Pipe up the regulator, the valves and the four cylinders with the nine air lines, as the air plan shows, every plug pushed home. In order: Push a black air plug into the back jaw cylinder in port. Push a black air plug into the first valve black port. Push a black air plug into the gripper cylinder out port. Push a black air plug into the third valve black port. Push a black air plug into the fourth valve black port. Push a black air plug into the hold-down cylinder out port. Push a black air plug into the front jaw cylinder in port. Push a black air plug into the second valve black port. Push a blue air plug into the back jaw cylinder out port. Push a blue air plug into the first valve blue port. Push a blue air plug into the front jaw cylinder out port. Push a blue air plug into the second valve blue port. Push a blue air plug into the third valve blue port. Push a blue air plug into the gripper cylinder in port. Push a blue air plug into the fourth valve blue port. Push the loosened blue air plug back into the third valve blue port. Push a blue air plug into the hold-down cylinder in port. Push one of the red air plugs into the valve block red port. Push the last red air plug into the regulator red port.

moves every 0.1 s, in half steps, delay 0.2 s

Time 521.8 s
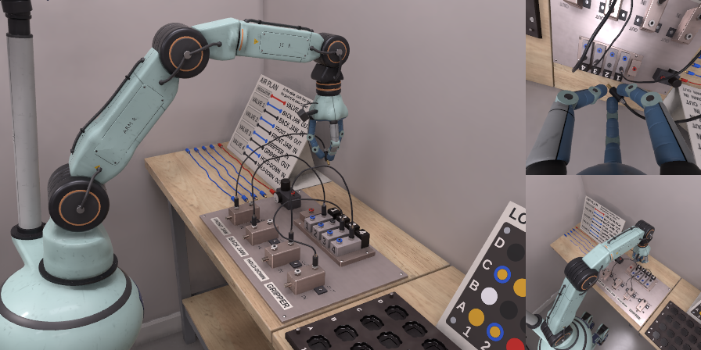C526 R539628545500600499487502599013t500481647i514506649m491503646e457555518

R501526492522522500500
R499528492522522498500
R499530490520522498500
R499530490520520498500
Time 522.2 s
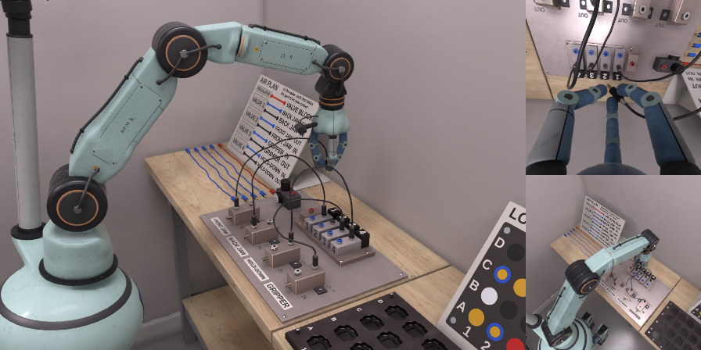C526 R539634543502599513505487599013t500481647i514506649m491503646e456553514

R499532490522522498500
R499534492522522498500
R501534492522520498500
R501536492524518495500
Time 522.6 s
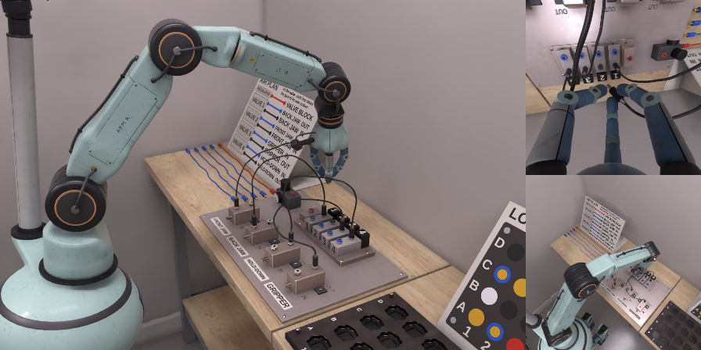C526 R539641542507596528520472594013t500481647i514506649m491503646e454551511

R501536492524516495500
R503536492525514493500
R505538491527512493500
R507540491527512493500
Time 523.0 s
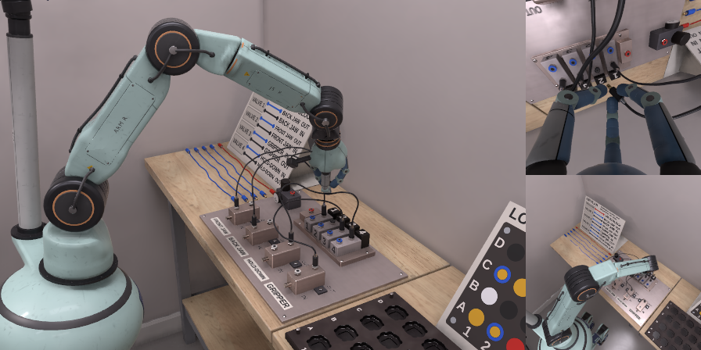C526 R540647541513590541529457586013t500481647i514506649m491503646e455551507

R507542491527512493500
R507544489527512491500
R507540491525512491500
R507532493521510494500
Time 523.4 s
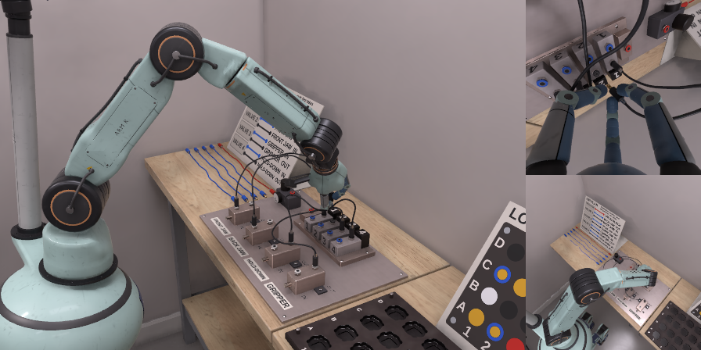C526 R541656540522580557533439572013t500481647i514506649m491503646e459553504

R506522497516508496500
R502512498508504497500
hold
hold
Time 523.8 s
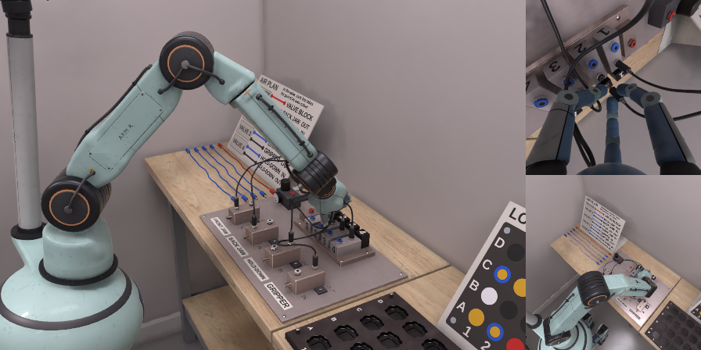C526 R543662538529570565535429561013t500482647i514506649m491503646e463556502

hold
hold
R500506500
R498510500498502502500
R496512502496502502500
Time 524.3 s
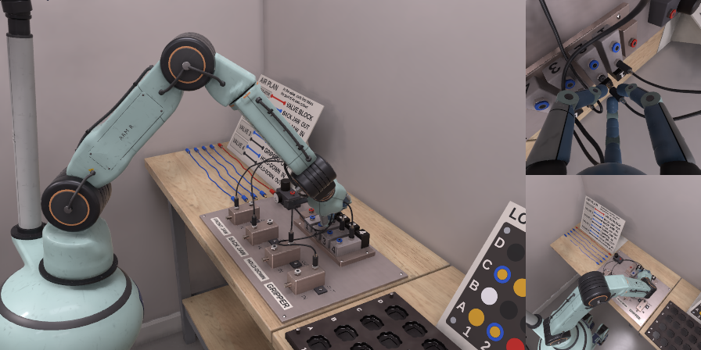C526 R543662538529570565535429561013t500482647i514506649m491503646e463557502

R496510502
R498508500498500502500
hold
hold
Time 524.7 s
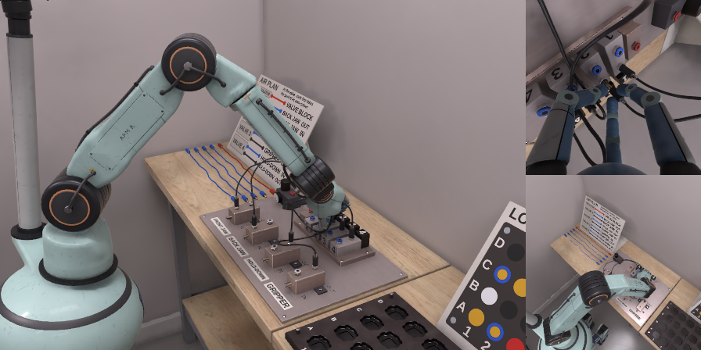C526 R542664539529572564536430562013t500482647i514506649m491503646e463557503

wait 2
R500502500
R500504500
R500504500
R500504500
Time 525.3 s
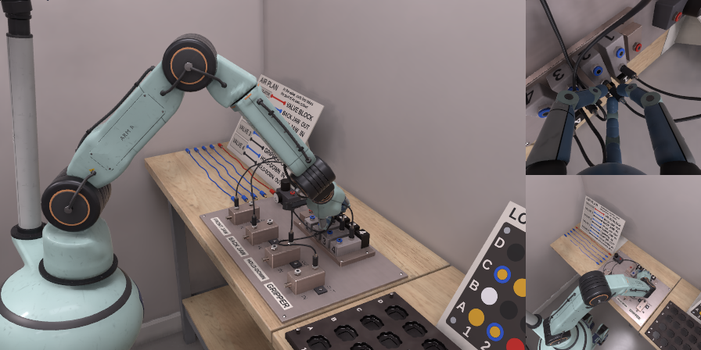C526 R542665539529572563537431562013t500482647i514506649m491503646e463557503

R500504500
R500506500
R500506500
R500506498
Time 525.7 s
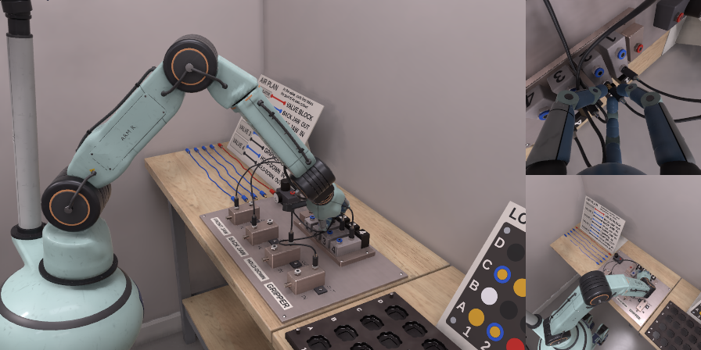C526 R542666539529572563537431562013t500482647i514506649m491504646e464558503

R500506498
R500506500
hold
hold
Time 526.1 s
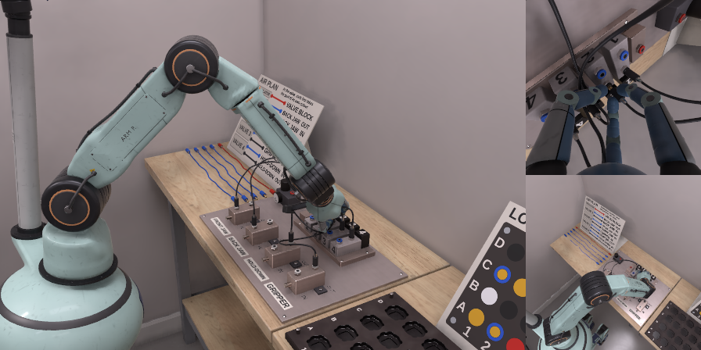C526 R542666538529572564537430562013t500482647i514507649m491504646e464558503

R500504500
hold
hold
hold
